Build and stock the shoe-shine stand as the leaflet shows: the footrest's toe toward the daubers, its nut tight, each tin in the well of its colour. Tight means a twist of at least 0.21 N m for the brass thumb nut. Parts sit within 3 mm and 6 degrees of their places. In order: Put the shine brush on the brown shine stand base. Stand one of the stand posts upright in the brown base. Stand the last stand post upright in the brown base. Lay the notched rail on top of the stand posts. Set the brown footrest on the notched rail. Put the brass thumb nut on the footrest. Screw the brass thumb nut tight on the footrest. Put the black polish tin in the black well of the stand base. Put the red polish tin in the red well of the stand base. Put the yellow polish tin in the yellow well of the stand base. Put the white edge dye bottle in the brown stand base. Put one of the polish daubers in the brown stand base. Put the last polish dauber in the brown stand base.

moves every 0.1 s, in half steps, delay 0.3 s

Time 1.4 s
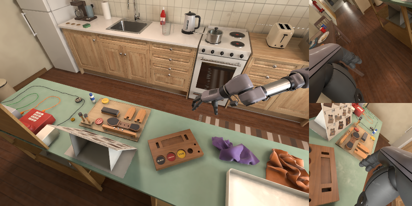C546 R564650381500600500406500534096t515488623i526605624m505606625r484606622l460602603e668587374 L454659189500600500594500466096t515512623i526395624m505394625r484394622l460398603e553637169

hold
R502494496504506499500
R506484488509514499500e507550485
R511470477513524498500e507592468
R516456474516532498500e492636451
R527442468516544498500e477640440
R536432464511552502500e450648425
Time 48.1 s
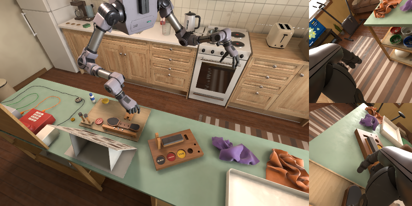C546 R458688413500600500591500460046t515505624i524587626m505544574r489540566l473538559e377635478 L639659511500600500432500574096t515512623i526395624m505394625r484394622l460398603e561637574

B466480501
B480488500
hold
hold
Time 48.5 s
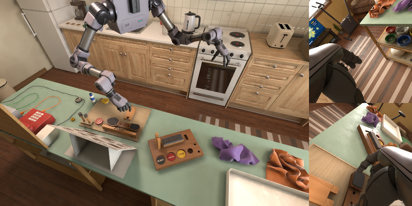C546 R440689419500600500592500460046t515505624i524587626m505544574r489540566l473538559e360635483 L621660517500600500432500573096t515512623i526395624m505394625r484394622l460398603e544637580

hold
hold
hold
hold
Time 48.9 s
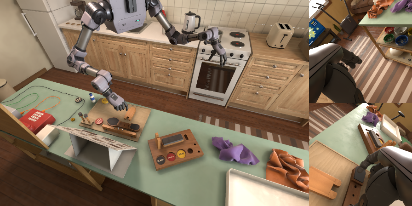C546 R439688419500600500592500460046t515505624i524587626m505544574r489540566l473538559e358635484 L620659517500600500432500573096t515512623i526395624m505394625r484394622l460398603e542637580

R498522501
R496544501
R497556502
R496550501
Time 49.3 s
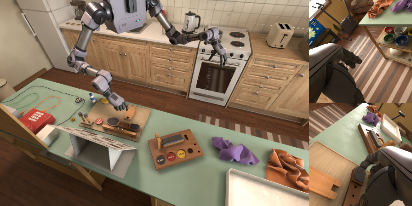C546 R439690419500600500592500460046t515505624i524587626m505544574r489540566l473538559e359636485 L620659517500600500432500574096t515512623i526395624m505394625r484394622l460398603e542637580

R496534501
hold
hold
hold
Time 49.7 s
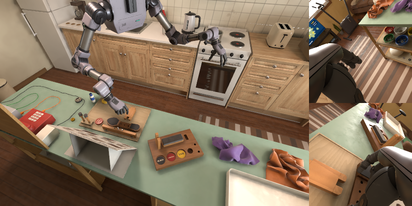C546 R438700420500600500592500460046t515505624i524587626m505544574r489540566l473538559e363640488 L620659517500600500432500574096t515512623i526395624m505394625r484394622l460398603e542637580

R514518505
R527536510
R538548515
R535550514
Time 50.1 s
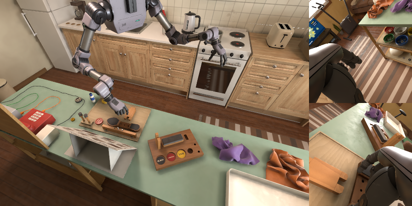C546 R438701420500600500592500460046t515505624i524587626m505544574r489540566l473538559e364641489 L619659517500600500432500574096t515512623i526395624m505394625r484394622l460398603e542637580

R526550508
R516546505
R506538501
R501530502
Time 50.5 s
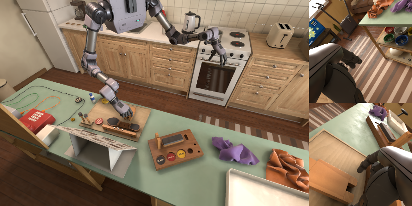C546 R445711422500600500592500460046t515505624i524587626m505544574r489540566l473538559e376648495 L620659517500600500432500574096t515512623i526395624m505394625r484394622l460398603e542637580

R500516500
R500506500
hold
hold
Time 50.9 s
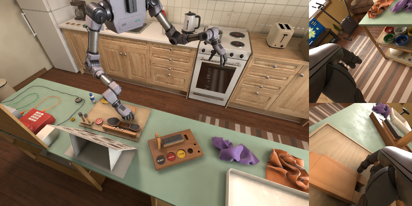C546 R446718423500600500592500460046t515505624i524587626m505544574r489540566l473538559e380650496 L620659517500600500432500574096t515512623i526395624m505394625r484394622l460398603e542637580

Rt500503500i500497500
Rt500505500i499496500
hold
R500500500t500504500i499495500
Rt500503500
Rt500503500i499495500
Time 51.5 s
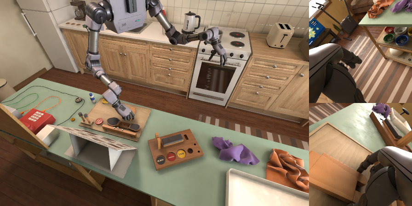C546 R446718423500600500592500460041t515509624i524584626m505544574r489540566l473538559e380650496 L620659517500600500432500574096t515512623i526395624m505394625r484394622l460398603e542637580

Rt500503500i499495500
Rt501500500i500499500
Rt501505500i500495499m500500498r500500498l500500499
Rt500505500m500500497r500500497l500500497
Rt500506500i500494500m500500497r500500497
R500498500m500500497r500500497l500500498
Rm500500497r500500497l500501498
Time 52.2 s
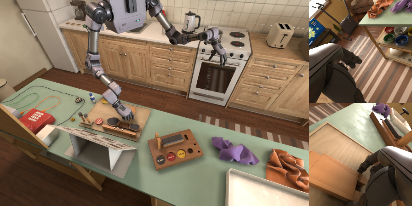C546 R446718423500600500592500460037t515511624i524581626m505544573r489541565l473538559e380650496 L620659517500600500432500574096t515512623i526395624m505394625r484394622l460398603e542637580

Rm500500497
Rm500500497r500501498l500501498
R500500500
R501492502
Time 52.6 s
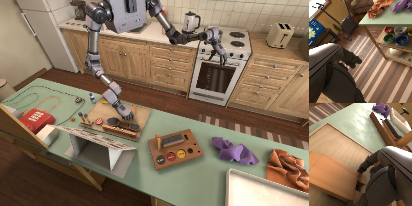C546 R446717423500600500592500460036t515511624i523580626m505544569r489541561l473538555e380650496 L620659517500600500432500574096t515512623i526395624m505394625r484394622l460398603e542637580

R502476506
R504460512
R505452516
R508446524
